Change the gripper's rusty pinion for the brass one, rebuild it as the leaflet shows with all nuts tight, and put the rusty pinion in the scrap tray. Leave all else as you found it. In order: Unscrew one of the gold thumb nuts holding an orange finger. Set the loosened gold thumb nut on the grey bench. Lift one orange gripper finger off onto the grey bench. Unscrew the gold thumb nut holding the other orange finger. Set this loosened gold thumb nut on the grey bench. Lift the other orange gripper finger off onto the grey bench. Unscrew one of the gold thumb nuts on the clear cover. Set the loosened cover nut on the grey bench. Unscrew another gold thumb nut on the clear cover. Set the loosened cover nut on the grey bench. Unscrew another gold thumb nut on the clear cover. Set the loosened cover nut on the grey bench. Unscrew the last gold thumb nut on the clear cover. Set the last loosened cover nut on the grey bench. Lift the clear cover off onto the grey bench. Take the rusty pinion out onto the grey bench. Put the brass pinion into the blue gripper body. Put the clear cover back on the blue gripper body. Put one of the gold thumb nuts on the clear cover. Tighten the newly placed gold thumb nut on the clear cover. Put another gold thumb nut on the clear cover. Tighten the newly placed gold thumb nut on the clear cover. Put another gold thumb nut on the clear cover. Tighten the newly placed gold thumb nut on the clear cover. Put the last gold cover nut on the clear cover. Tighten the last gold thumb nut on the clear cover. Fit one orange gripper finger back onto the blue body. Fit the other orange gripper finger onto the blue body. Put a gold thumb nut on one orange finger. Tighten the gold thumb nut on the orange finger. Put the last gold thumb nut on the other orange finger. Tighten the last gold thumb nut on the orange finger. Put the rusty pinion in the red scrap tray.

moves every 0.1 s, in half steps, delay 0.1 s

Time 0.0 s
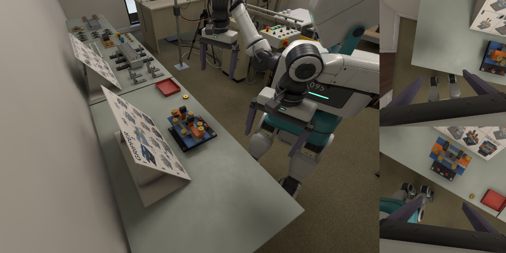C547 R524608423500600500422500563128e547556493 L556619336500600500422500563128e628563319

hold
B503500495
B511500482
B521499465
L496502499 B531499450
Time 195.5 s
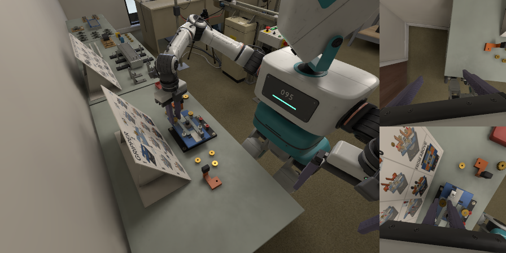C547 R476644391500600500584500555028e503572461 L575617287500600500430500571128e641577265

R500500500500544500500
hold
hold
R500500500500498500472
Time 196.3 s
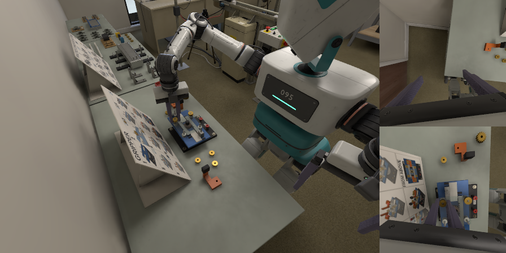C547 R476644391500600500596500527022e503571461 L575617287500600500430500571128e641577265

R500500500500454500500e498502500
R500500500500412500500
R500500500500392500500
R500500500500390500500e494514502
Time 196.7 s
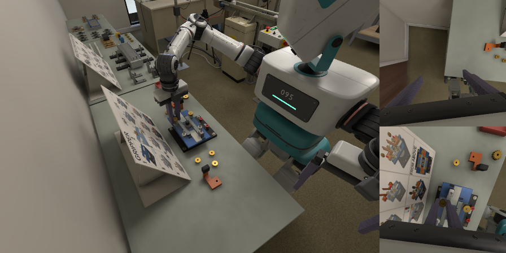C547 R476644391500600500567500574022e502574462 L575617287500600500430500571128e641577265

R500500500502390500500
R500500500502390500500
R500500500500388500500e496512502
R500500500500388500500
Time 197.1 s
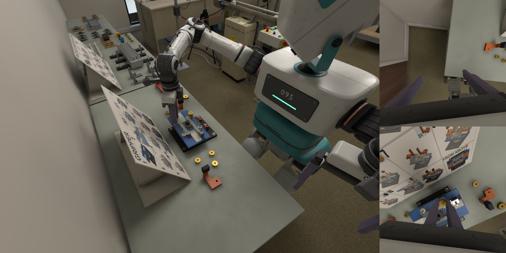C547 R476644391500600500490500599022e501577462 L575617287500600500430500571128e641577265

R500500500502390500500
R500500500500390500500e496510500
R500500500500388500500
R500500500500388500500
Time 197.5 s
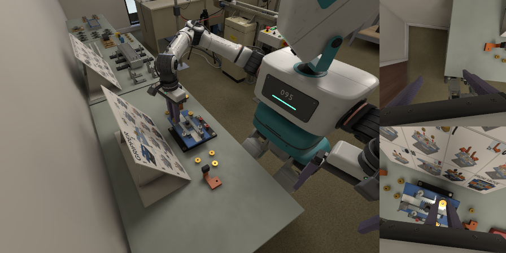C547 R476644391500600500413500550022e500579463 L575617287500600500430500571128e641577265

R500500500500390500500e496508500
R500500500500390500500
R500500500500390500500
R500500500500390500500e498510502
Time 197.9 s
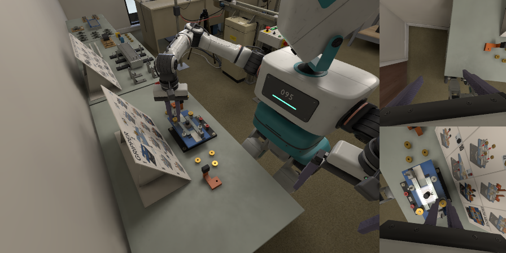C547 R476644391500600500402500479022e499582463 L575617287500600500430500571128e641577265

R500500500500388502500
R500500500500388502500
R500500500500390500500e498506500
R500500500500390500500
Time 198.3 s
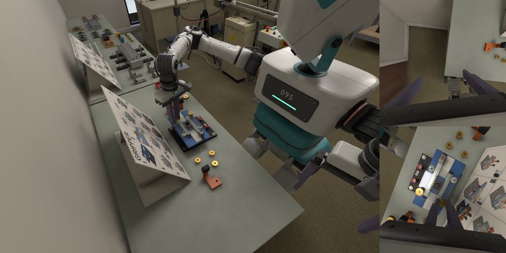C547 R476644391500600500459500409022e498584463 L575617287500600500430500571128e641577265

R500500500500388500500
R500500500500388500500e498508500
R500498500500388500500
R500496500500386500500
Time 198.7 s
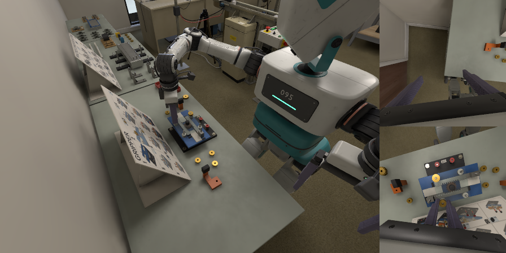C547 R476644391500600500532500405022e498586463 L575617287500600500430500571128e641577265

R500494500500386500500e498504500
R500494500500394500500
R500496500500432500500
hold
